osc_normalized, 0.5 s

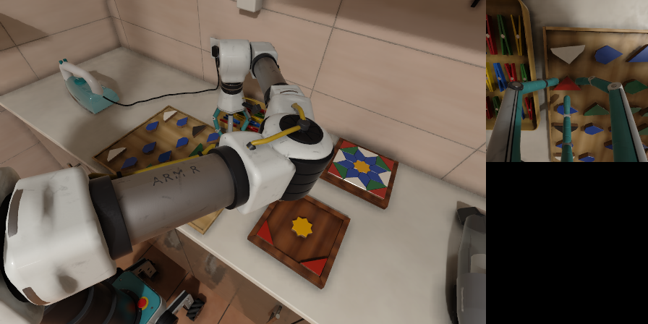R 608 -119 42, 0 1 -100, -88 47 0, 41, tips 0 -27 200, 23 13 200, -23 13 199. Base. Camera 144 -430 598, 56 31 -76, 54 -84 5

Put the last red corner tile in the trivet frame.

[0.000, 0.009, -0.115, 0.000, 0.000, 0.000, 0.65, 0.000, 0.028, 0.000, -0.033, -0.019, 0.000, 0.027, -0.011, -0.001, 0.000, 0.000, 0.000]
